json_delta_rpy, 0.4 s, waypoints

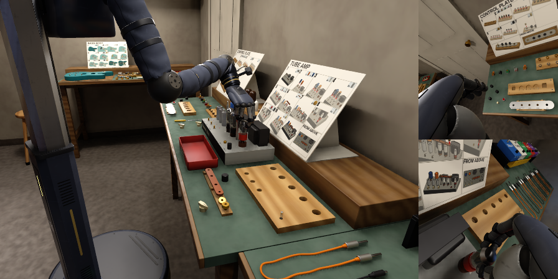R 420 -398 141, 0 0 -100, -18 -98 0, 20, tips 15 29 124, 23 64 125, 6 64 125, -10 43 56, -22 41 51. L 459 330 454, 0 0 -100, -100 0 0, 96, tips 15 12 123, 21 -106 124, 4 -106 125, -13 -107 122, -28 -104 102. Base. Camera -291 -955 450, 64 66 -38, 72 -69 0

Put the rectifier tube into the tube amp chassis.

{"right": {"position": {"x": -0.6, "y": 0.9, "z": -8.5}, "grip": 0.05, "thumb": {"thumb_x": 2.5, "thumb_y": 32.0, "thumb_z": -13.0}, "index": {"index_x": -1.8, "index_y": -15.3, "index_z": -5.7}, "middle": {"middle_x": -0.5, "middle_y": -16.2, "middle_z": -7.1}, "ring": {"ring_x": -0.2, "ring_y": -0.2, "ring_z": -0.2}, "little": {"little_x": 0.5, "little_y": -0.4, "little_z": 0.8}}, "left": {"position": {"x": 0.0, "y": 0.1, "z": 0.0}}, "base": {"forward": -0.1, "left": -0.1, "turn_left": 0.0}}
